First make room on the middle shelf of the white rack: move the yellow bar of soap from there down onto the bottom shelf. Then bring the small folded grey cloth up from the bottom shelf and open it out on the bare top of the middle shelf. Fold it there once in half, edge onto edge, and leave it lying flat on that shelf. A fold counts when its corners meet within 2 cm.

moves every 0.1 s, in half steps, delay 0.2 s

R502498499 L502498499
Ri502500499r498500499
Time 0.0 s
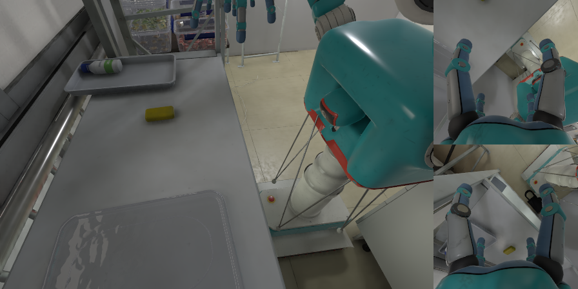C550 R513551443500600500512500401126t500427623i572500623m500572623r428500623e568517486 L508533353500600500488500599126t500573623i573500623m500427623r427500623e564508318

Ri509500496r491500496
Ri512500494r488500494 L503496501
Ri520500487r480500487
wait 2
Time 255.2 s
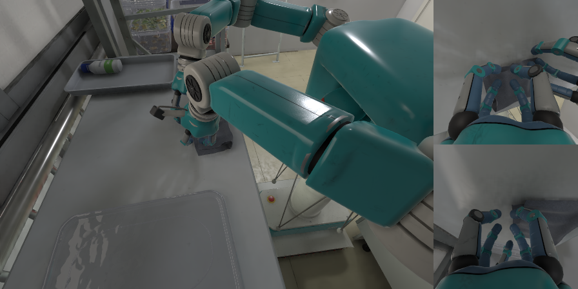C550 R479593353483592464579491440025t500481623i519500623m500520623r481500623e520552437 L486591334476592531426462556025t500520623i519500623m500481623r481500623e547537264

hold
R503494501
L504496501
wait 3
R500504500 L501504502
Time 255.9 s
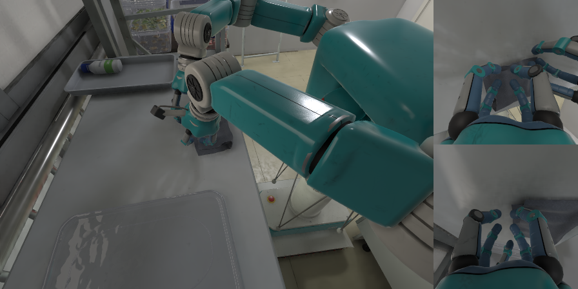C550 R479593353483592464579491440025t500481623i519500623m500520623r481500623e520551437 L486591334476592531426462556025t500520623i519500623m500481623r481500623e547537264

R500510500 L501510502
R500508500 L501512502
L503510501
R502498499
hold
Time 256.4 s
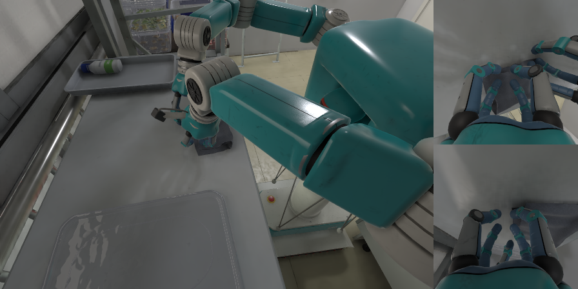C550 R478595353483592464579491440025t500481623i519500623m500520623r481500623e520553437 L486594334476592531426462556025t500520623i519500623m500481623r481500623e547538264

hold
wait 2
R502500499
R502502499
R503504501
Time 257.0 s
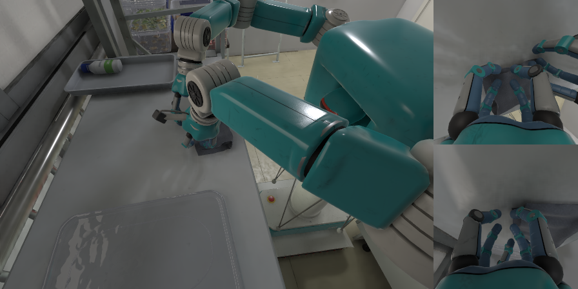C550 R478595353483592464579491440025t500481623i519500623m500520623r481500623e519553437 L486594334476592531426462556025t500520623i519500623m500481623r481500623e547538264

R503504501
R503504501
Ri502500501
hold
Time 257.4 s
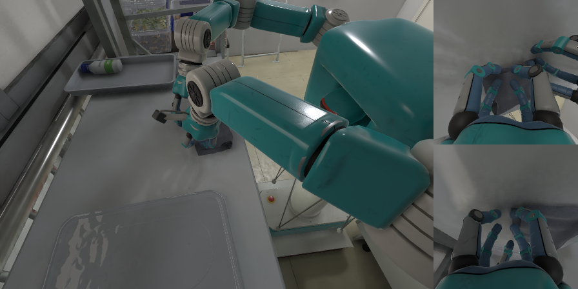C550 R478596353483592464579491440025t500481623i517500622m500520623r481500623e519553437 L486594334476592531426462556025t500520623i519500623m500481623r481500623e547538264

Ri504500502
hold
Ri505500503
R500502500i506500503
L503498501
Ri507500503 L501500502
R502504499
Ri508500503
L502498499
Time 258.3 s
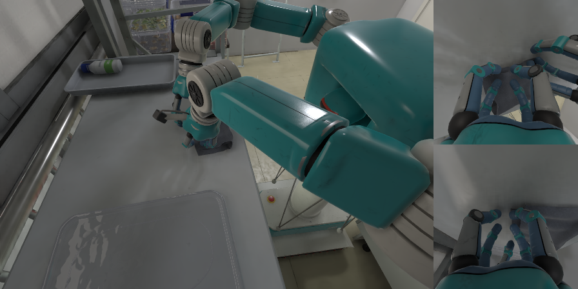C550 R478596353483592464579491440026t500481623i517500622m500520623r481500623e519553437 L486594335476592531426462556025t500520623i519500623m500481623r481500623e547538264

Ri509500503
Ri510500504
L501498497
L504498492
Ri511500504 L505500490
L505500490
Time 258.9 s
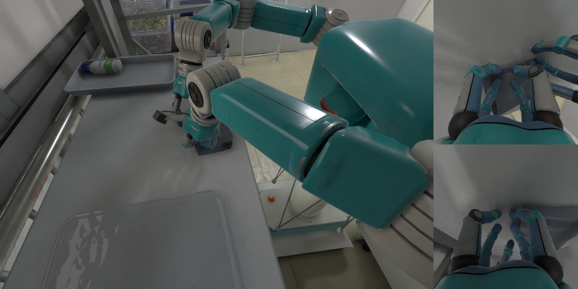C550 R478596353483592464579491440026t500481623i517500622m500520623r481500623e519553437 L487594333476592531426462556025t500520623i519500623m500481623r481500623e547538263

Ri512500504 L505498490
L505498490
Ri513500504 L504498492
L503498497
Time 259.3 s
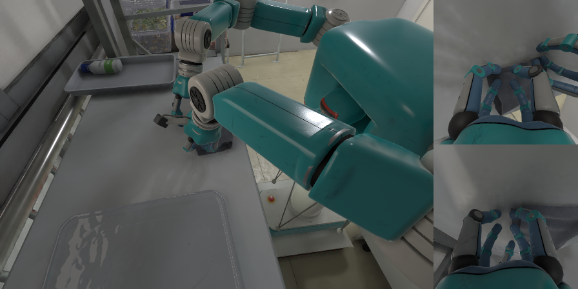C550 R478596353483592464579491440026t500481623i518500622m500520623r481500623e519553437 L487595331476592531426462556025t500520623i519500623m500481623r481500623e548538261

Ri513500504
R502504499i514500504
hold
L501494502
Ri514500504 L498486507
L496484512
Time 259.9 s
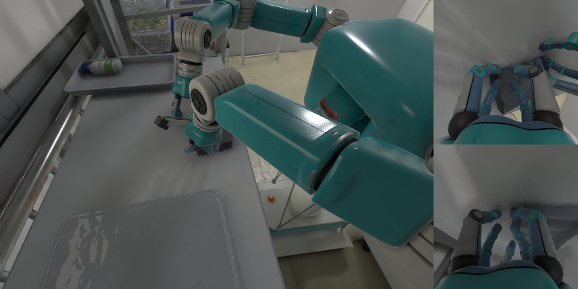C550 R478596353483592464579491440026t500481623i519500623m500520623r481500623e519553437 L488595331476592531426462556025t500520623i519500623m500481623r481500623e548538261

R503504501 L494492519
L494500519
L494504515
Ri514500504 L499506509
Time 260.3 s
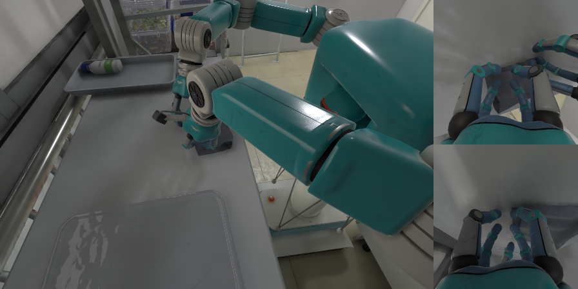C550 R478596353483592464579491440026t500481623i519500623m500520623r481500623e519553437 L486593334476592531426462556025t500520623i519500623m500481623r481500623e547538264

L501510504
L502508499
L502504499
hold
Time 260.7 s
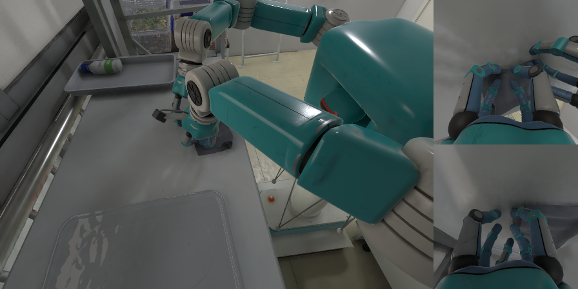C550 R478596353483592464579491440026t500481623i520500623m500520623r481500623e519553437 L486595336476592531426462556025t500520623i519500623m500481623r481500623e546539265

Ri514500504
R501504502i514500505
hold
L501500502
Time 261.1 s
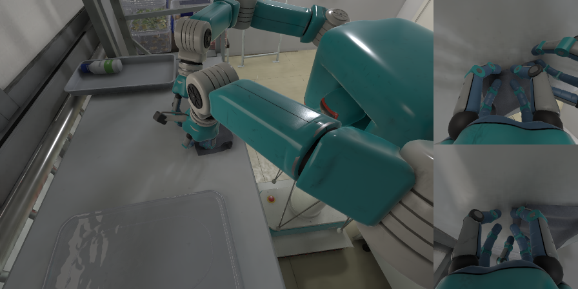C550 R478596353483592464579491440026t500481623i520500624m500520623r481500623e519553437 L486596335476592531426462556025t500520623i519500623m500481623r481500623e546539265

Ri513500504 L500502500
hold
R503504501 L500500500
hold
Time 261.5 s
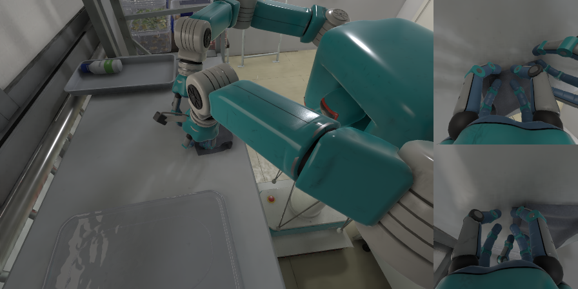C550 R478595353483592464579491440026t500481623i521500624m500520623r481500623e519553437 L486596336476592531426462556025t500520623i519500623m500481623r481500623e546539265

Ri512500503
L502500499
Lm500498501
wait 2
Ri511500502 L501500502m500497501
Lm500496502
L502500499
Ri510500502 L504500494
L505500490m500495502
Ri509500503 L504500488m500494502
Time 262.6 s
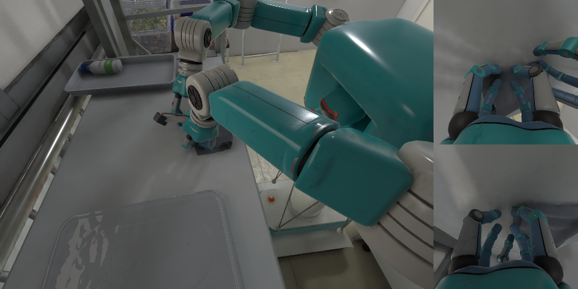C550 R478596353483592464579491440026t500481623i521500623m500520623r481500623e519553437 L486596335476592531426462556024t500520623i519500623m500482622r481500623e546539264

L504500488
Ri508500503 L504500488m500493502
Ri508500503 L505500490
R500504500 Lm500492503
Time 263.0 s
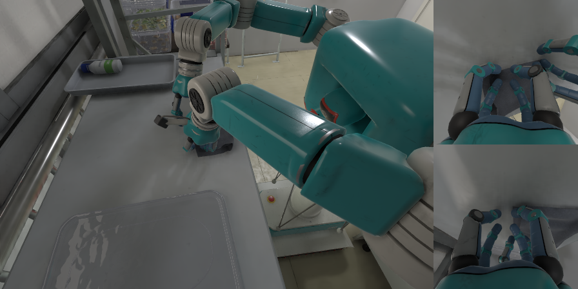C550 R478596353483592464579491440026t500481623i521500623m500520623r481500623e519553437 L487596333476592531426462556024t500520623i519500623m500483622r481500623e547539262

Ri507500503
Lm500492503
L502500499500500500500m500492503
Ri507500503
Lm500491503
Ri506500502 L501500497
L502500493
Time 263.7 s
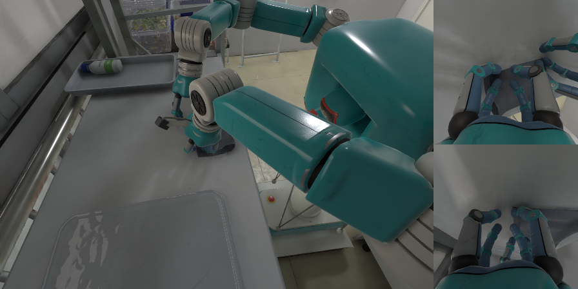C550 R478596353483592464579491440026t500481623i521500624m500520623r481500623e519553437 L487596332476592532427461556025t500520623i519500623m500481623r481500623e547539262

L503502490m500491503
L503502490
L504500492m500491503
hold
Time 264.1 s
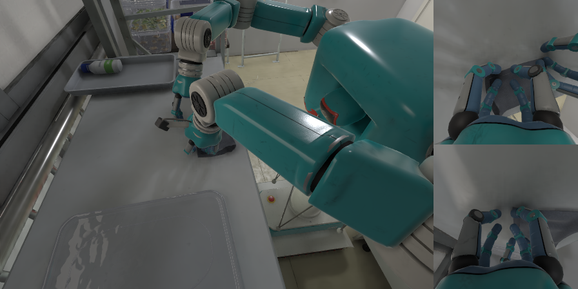C550 R478596353483592464579491440026t500481623i520500623m500520623r481500623e519553437 L487596331476592532427461556025t500520623i519500623m500481623r481500623e548539261

Ri506500502 L501502497m500491503
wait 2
R500486500 Lm500491503
R503468501
R509458501501500502500i501500501
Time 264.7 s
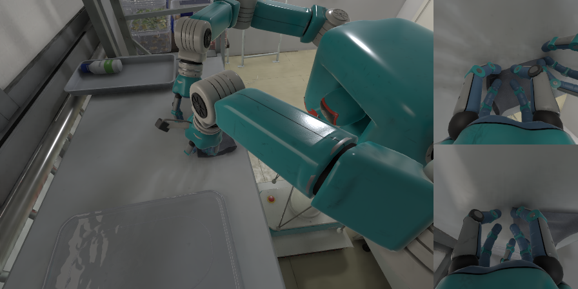C550 R478596353483592464579491440026t500481623i520500623m500520623r481500623e519553437 L488596331476592532427461556025t500520623i519500623m500481623r481500623e548539260

R518458504502502506500i496500499 L502498499
R539468510506504513500i495500498 L502484499
R562478515511504520500 L502468499m500491502
R578482518512504523500i498500499e518452528 L504458501m500496500
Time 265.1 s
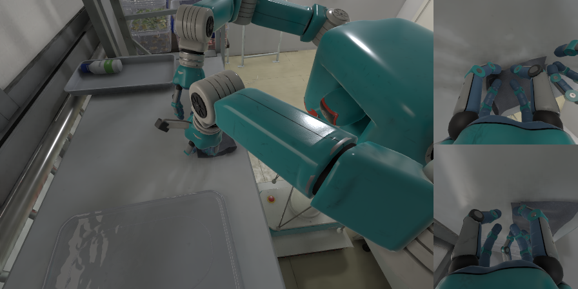C550 R481588354480592466579494439026t500481623i523500625m500520623r481500623e521548439 L488596330476592531426462556027t500520623i519500623m500479624r481500623e548539260

R583482520512506523500 L509456501499500503500m500505498
R580484519514506523500 L524464502496498508500m500507498
R573486517513506521500 L542474505492496515500m500506498
R560488514510504518500 L559482505488496521500m500504499
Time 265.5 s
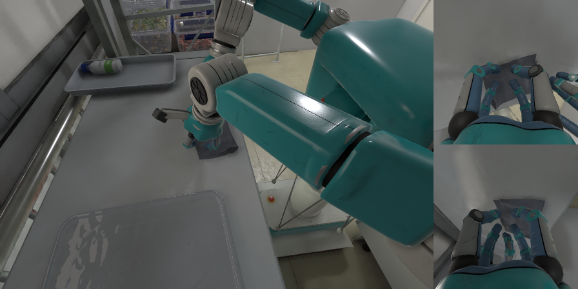C550 R497584358463590475576514436026t500481623i520500623m500520623r481500623e525537443 L489588331475592531427461556031t500520623i519500623m500475624r481500623e551535260

R544490511506502513500 L568482509485494524500
R523494507504502507500 L568484509485494524500
L559488507488496521500
L546492505491496516500e520468508
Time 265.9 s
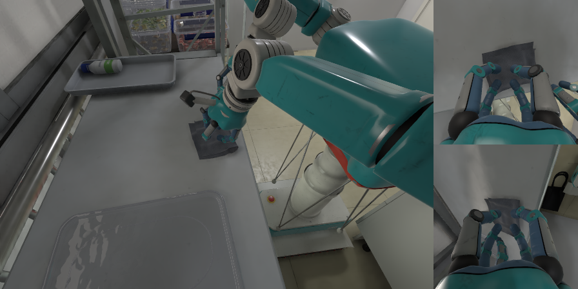C550 R508582361452586482571527435026t500481623i520500623m500520623r481500623e527532443 L501584332459589521432455557026t500520623i519500623m500480623r481500623e558525258

L533492504493496511500
L518494504496498506500
hold
L502498499
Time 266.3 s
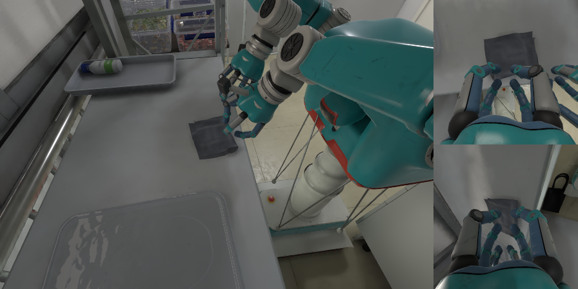C550 R508582361451586483571528435026t500481623i520500623m500520623r481500623e527532442 L510582333448584515435451558026t500520623i519500623m500480623r481500623e561520259

hold
R499496498499500498500t500504500i495500500m500496500r503500500 L500498500502502499500t500496500i496500500m500504500r504500500
R478500493495498491500t500505500r504500500 L488500502507502496500t500495500i495500500m500505500
R456504488492496484500t500505500i495500500m500495500r504500500 L475502502514504491500t500495500i495500500m500505500r505500500
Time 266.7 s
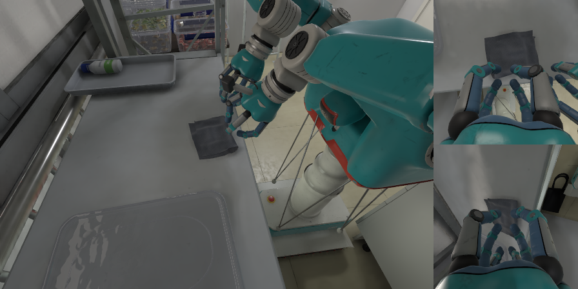C550 R508582361452586483571527435025t500481623i520500623m500520623r481500623e527532442 L510582333448584514435451558025t500520623i519500623m500481623r481500623e561520259

R437508481488494477500t500505500i494500500m500495500r504500500 L463504504521508487500t500495500i495500500m500505500r505500500
R427510476486494471500m500495500r504500500 L456504502525508485500t500496500i496500500m500505500r505500500
R423510478486494471500t500501500i498500499m500498500r501500500 L452504502528508484500t500496498i493500497m500507497r506500497
R425510477485494474500t500505498i492500496m500492497r507500497 L450504502528510484500t500499500i498500500m500502500r502500500
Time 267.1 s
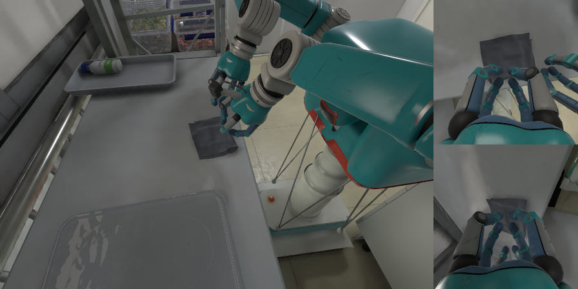C550 R495585357468591474577509436012t500488623i513500624m500514623r486500623e523541442 L502584334458586529433449554012t500512623i513500623m500487623r487500623e558527255

R439516481488494477500t500501500i499500500m500498500r502500500e488534472 L452506502526508485500
R452522484492496484500t500503498i495500498m500495498r504500498 L457510504525508485500
R471528489496498493500t500498500i502500501m500502501r499500501 L467520507520506489500e476540504
R487534492t500498501i502500501r499500501 L475530508513504494500
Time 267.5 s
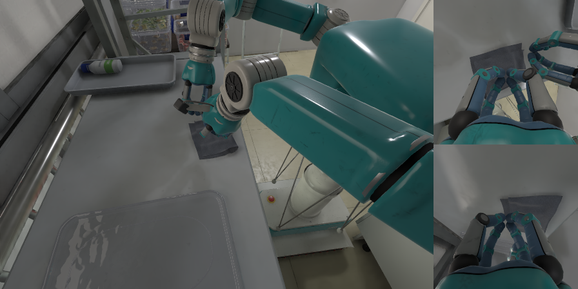C550 R483588353485593466579490440006t500490623i509500622m500510622r489500622e520549436 L493585335469583546430447549009t500511623i511500623m500489623r489500623e553539253

R497530497 L486532509
R500522500 L492530509
R502510499 L497522505
L501518502
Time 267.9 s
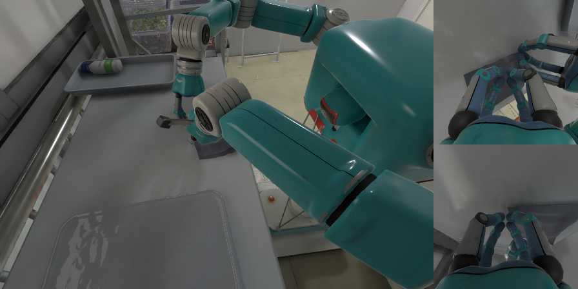C550 R480595351487593464579488440009t500488623i511500623m500511623r489500623e519553435 L488592336475581553429447547009t500511623i511500623m500489623r489500623e550544255

L502510499
hold
hold
hold
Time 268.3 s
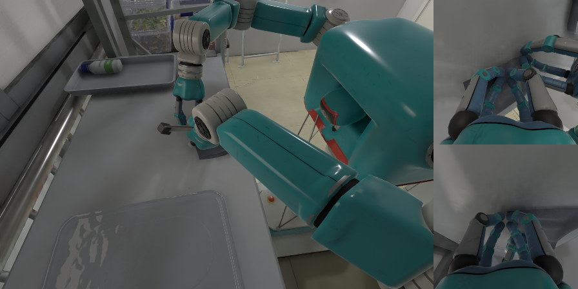C550 R480596351487592464579488440009t500488623i511500623m500511623r488500623e519553435 L488596337474581553429447547009t500511623i511500623m500489623r489500623e549545255

R503498501
R503500501
R503504501
R502504499
R502504499
R502504499
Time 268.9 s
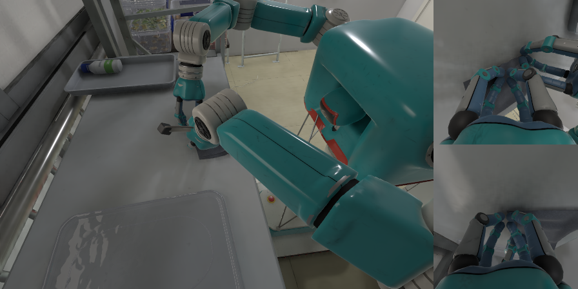C550 R480597351487592464579488440009t500488623i510500622m500511623r488500623e519553435 L488596337474581553429447547009t500511623i511500623m500489623r489500623e549545255

hold
Ri503500502
hold
Ri504500502
hold
R502504499i505500502 L502498499
L502502499
Ri506500503
hold
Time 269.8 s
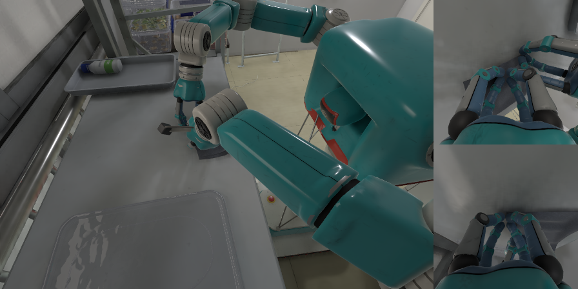C550 R480597351487592464579488440009t500489623i509500622m500511623r488500623e519553435 L488596337474581553430447547009t500511623i511500623m500489623r489500623e549545255

Ri507500503 L501498502
L501500502
hold
Ri508500503
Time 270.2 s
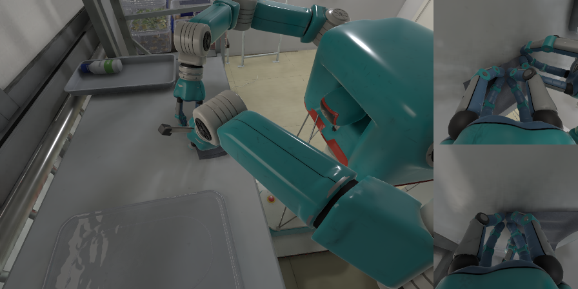C550 R480597351487592464579488440009t500489623i509500622m500511623r488500623e519553435 L488597337474581553430447547009t500511623i511500623m500489623r489500623e549546255

Ri508500504 L502498499
Ri509500504
Lm500499500
hold
Ri510500504
L502500499497498505500
Ri510500505 L504500501495494516500m500498500
Ri511500505 L507500502494492525500m500498501
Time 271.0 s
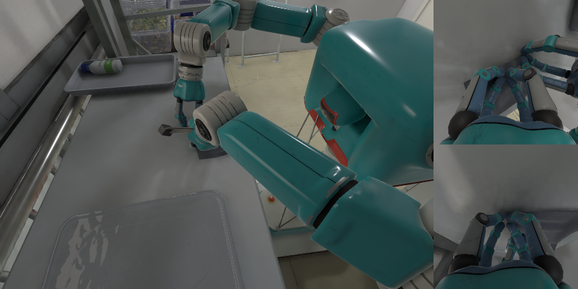C550 R480597351487592464579488440009t500489623i510500622m500511623r488500623e519553435 L488597337473581552430446547008t500511623i511500623m500490623r489500623e549545255

L507500502494490527500m500497501
L504500501496492520500
Ri512500505 Lm500496502
L500502500499500503500
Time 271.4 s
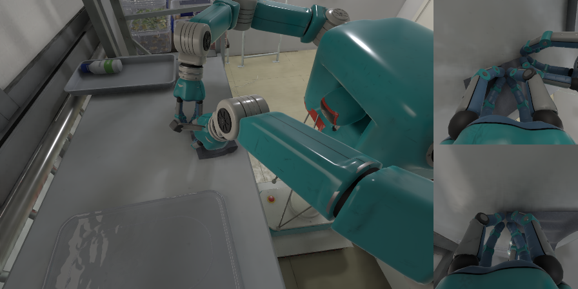C550 R480597351487592464579488440009t500489623i510500623m500511623r488500623e519553435 L488597337455576547438436545007t500511623i511500623m500491622r489500623e552539254

Lm500495502
hold
Ri513500505 L500500500m500495503
Lm500494503
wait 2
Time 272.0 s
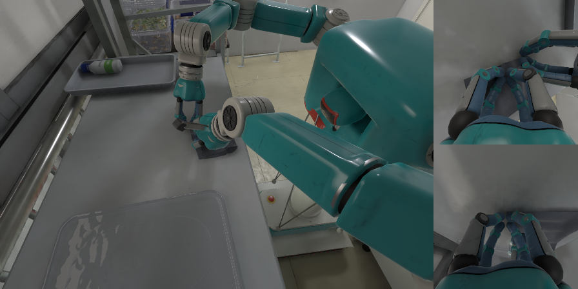C550 R480597351486592464579488440009t500489623i510500623m500511623r488500623e519553435 L488597337454576547439435545008t500511623i511500623m500490623r489500623e552539254

Ri514500505
Lm500494503
L501500497
Ri514500505 L502500493m500493503
R503504501 L499502490
Ri515500505 L499502490
L496500489m500493502
L496500489
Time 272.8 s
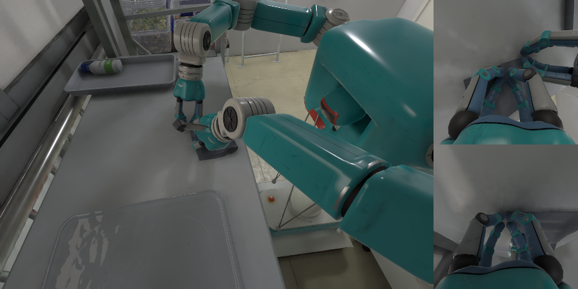C550 R480597351487592464579488440009t500489623i511500623m500511623r488500623e519553435 L488596336454576547439435545008t500511623i511500623m500490623r489500623e553539253

L494502489
L494502489
L494500489
L495500491
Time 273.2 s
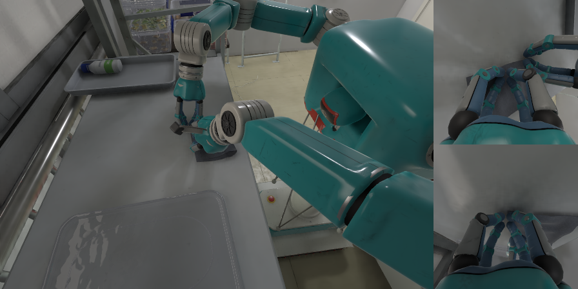C550 R480597351487592464579488440009t500489623i511500623m500511623r488500623e519553435 L487596333454576547439435545009t500511623i511500623m500489623r489500623e553540252

L496500493
hold
hold
hold
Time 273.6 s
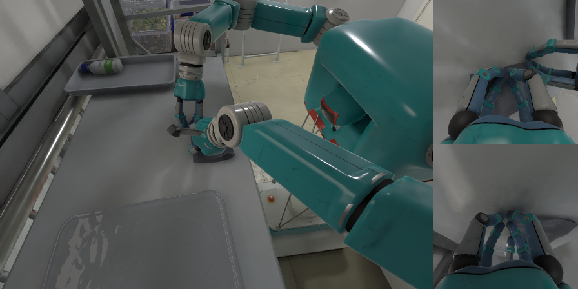C550 R480597351487592464579488440009t500489623i511500623m500511623r488500623e519553435 L486596332454576547439435545009t500511623i511500623m500489623r489500623e553540251

R501488504
R502470506t500496500i518500504m500505500r496500500
R506458506501502502500t500490500i521500502m500510500r491500500
R518456504502502506500i505500498 L501498497
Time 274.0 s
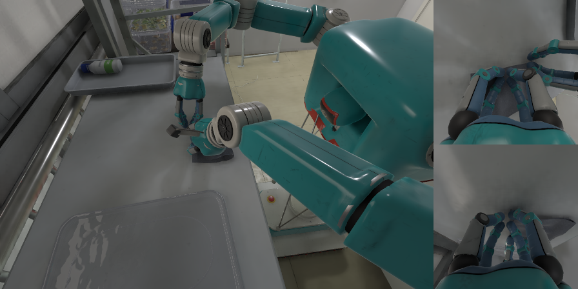C550 R480593352487593464579488440013t500486623i525500627m500513623r487500623e520552435 L486596332454576547439435545009t500511623i511500623m500489623r489500623e554540251

R542466507506502513500i495500497 L501484497
R564476508511504521500i491500497 L500466500
R577478510513506525500e517450520 L503454501m500499501
R584476510513506527500r499500500e520444510 L510456499498498501500t500504500i504500500m500499499r496500500
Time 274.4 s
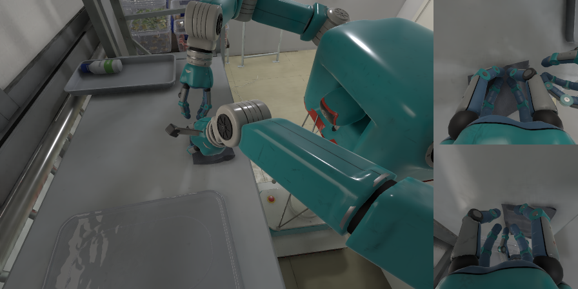C550 R488587353477592469578499438028t500479623i524500624m500520623r480500623e521545439 L486593332455576547438436545014t500511623i511500623m500484625r489500623e554539251

R584478510513506527500e521448499 L527464497490498501500t500510500i510500500m500495498r490500500
R575482508512504523500e519454494 L547472497482496502500t500509500r491500500
R558486508508504518500 L565478493475494502500
R542488505506504513500 L575480491472492503500i503500500m500498500
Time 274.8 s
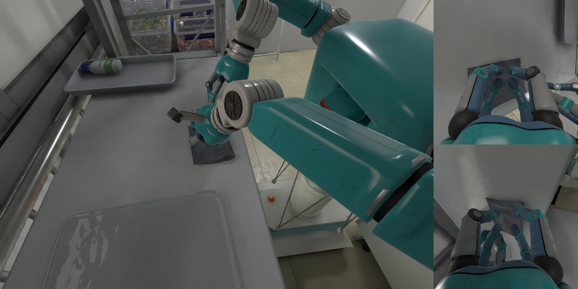C550 R505583355458588479574520436029t500479623i522500624m500521623r479500623e526534439 L491586331453579540438438549025t500519623i518500623m500481623r482500623e558533251

R524494502504502507500 L573484490472492503500
L565484493475492502500
L551486493479494501500e518464517
L537490496485496501500
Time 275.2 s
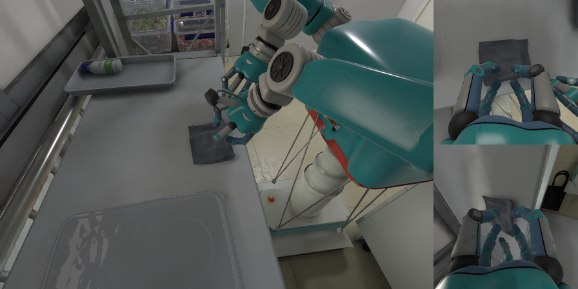C550 R510582356451586483571527435029t500479623i522500624m500521623r479500623e527530437 L507582329449583521436447556028t500521623i521500623m500479623r479500623e563523253

L521494499
L508496499497500499500
hold
hold
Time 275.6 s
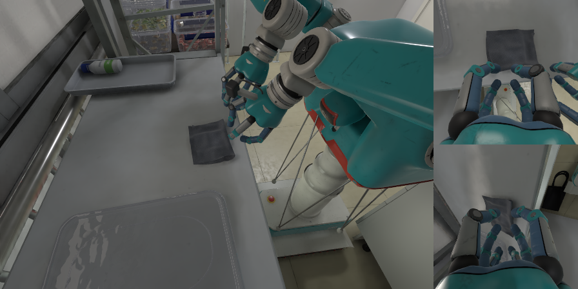C550 R510582356452586483571527435029t500479623i522500624m500521623r479500623e527531437 L511581328449585514435451558028t500521623i521500623m500479623r479500623e565520255

R523492505t500496500i504500500m500504500r496500500 L523494501501500502500t500504500i504500500m500496500r496500500
R546486510499500503500t500488500i512500500m500513500r487500500 L546490499501500504500t500512500i513500500m500487500r487500500
R562480515498500507500t500481500i520500500m500520500r480500500 L563484498502500506500t500520500i520500500m500480500r480500500
R567480517498500507500 L568482496503500508500t500516500
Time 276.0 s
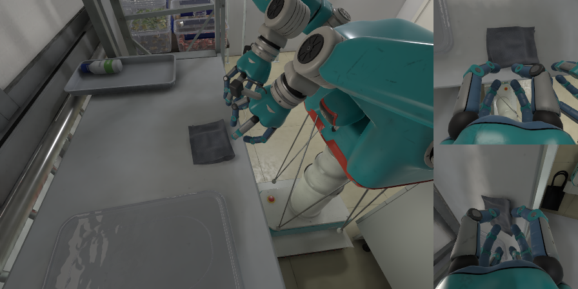C550 R514581357451585482571527435037t500474623i525500624m500525623r475500623e528529438 L516580328448584515436450558037t500526623i525500623m500475623r475500623e567519254

R565480518497500505500 L566484495502500506500
R558482516 L560486497501500504500e531482492
R546486512499500503500 L548488498501500504500
R535490509 L534490499
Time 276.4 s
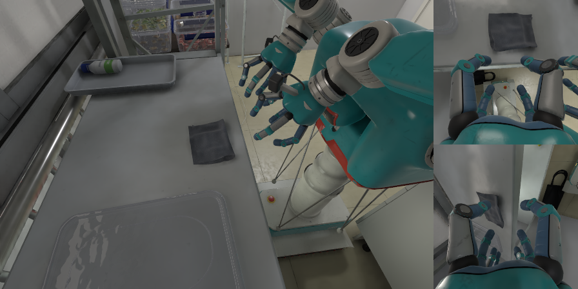C550 R528577361447583481570529435068t500459623i541500624m500541623r459500623e532524439 L530577327444581516438446557069t500542623i541500623m500459623r459500623e574516250

R518494504501500502500 L516494499
R504496501 L506498500500500500500
hold
hold
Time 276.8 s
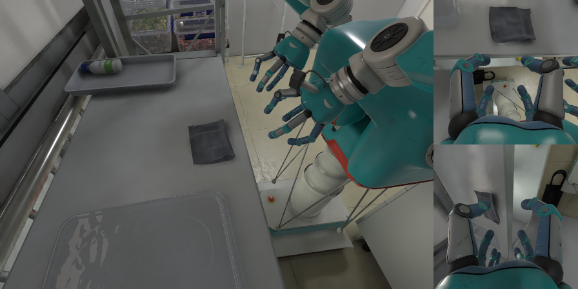C550 R532576362446582481569530435069t500459623i542500624m500541623r459500623e533521438 L534576327443580517439445557069t500542623i541500623m500459623r459500623e577514250

hold
hold
R502498499
L500498500
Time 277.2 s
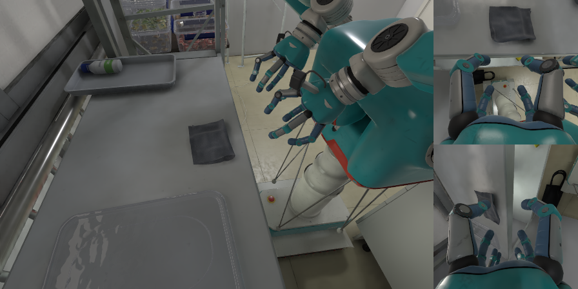C550 R532576362446582481569530435069t500459623i542500624m500541623r459500623e533521438 L534576327443580517439445557069t500542623i542500623m500459623r459500623e577514250

hold
hold
hold
hold
